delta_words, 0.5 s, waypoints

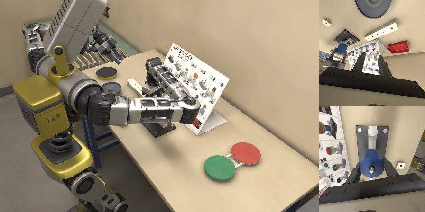R -20 824 1068, 0 100 0, -67 0 -74, 58. L -202 731 1324, 62 76 -17, 27 0 96, 36. Base. Camera 934, 0 62 79, 100 0 0

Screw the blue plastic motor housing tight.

R right 0 cw 3 open 13 L right 0 B500500500
